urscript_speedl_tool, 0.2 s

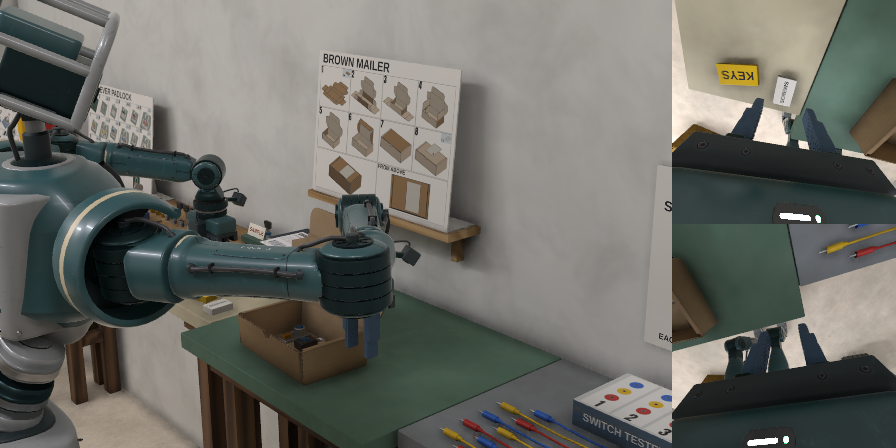R 24 627 1383, 0 100 0, 58 0 -82, 40. L -263 682 1877, 0 100 0, 65 0 -76, 56. Base. Camera 768, -1 30 95, 100 2 0

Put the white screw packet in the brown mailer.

speedl(in_tool([0.000, 0.000, 0.000, 0.00, 0.00, 0.00]), a=5) # right
rq_move(163) # right
speedl(in_tool([0.006, -0.003, 0.124, 0.00, 0.00, 0.00]), a=5) # left
rq_move(126) # left
set_base([0.000, 0.000, 0.00])
